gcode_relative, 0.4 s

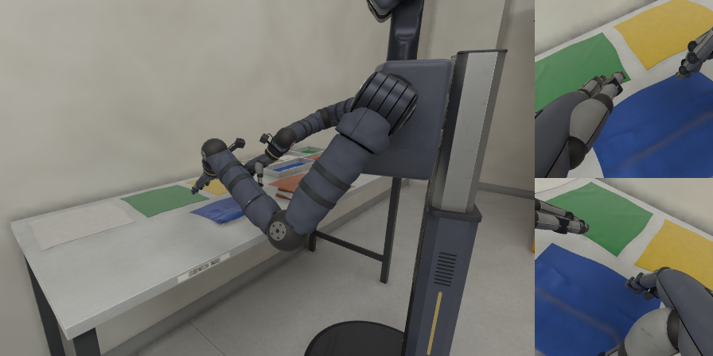R 507 -43 865, 4 34 -94, 98 -20 -4, 96, tips 24 -6 125, 21 108 123, 4 111 125, -13 110 120, -29 107 100. L 551 83 864, -17 -30 -94, -92 40 4, 30, tips 56 -104 75, 27 -143 97, 4 -154 102, -18 -145 97, -40 -122 85. Base. Camera 31 875 1211, 39 -87 -29, -91 -41 0

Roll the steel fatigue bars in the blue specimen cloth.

T1 M100 (thumb) -3.6 -1.4 -0.7
T1 M100 (middle) 0.0 -1.2 -0.1
T1 M100 (ring) -0.2 -1.5 0.4
T1 M100 (little) 0.9 -1.7 0.9
T2 G91 G1 X0.0 Y0.0 Z0.0 A0.0 B0.0 C0.0 S32.1
T2 M100 (thumb) 11.0 11.1 5.7
T2 M100 (index) -1.5 4.9 5.9
T2 M100 (middle) -0.5 2.8 2.9
T2 M100 (ring) 0.4 1.4 1.5
